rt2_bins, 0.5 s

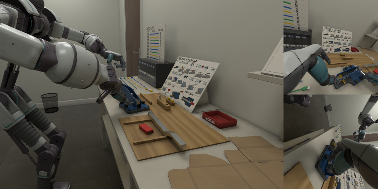R 588 -236 62, 67 27 -69, -36 93 1, 1, tips 22 42 153, 25 73 154, 9 55 79. L 545 83 191, 11 -69 -71, -99 -16 0, 34, tips 21 -20 153, 21 -95 154, 9 -55 93. Camera 534 -1143 385, 14 95 -30, 99 -14 0

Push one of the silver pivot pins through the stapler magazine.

0 130 127 127 128 128 128 254 128 128 128 128 128 128 128 128 128 128 128 128 128 128 128 181 128 128 128 128 128 128 128 128 128
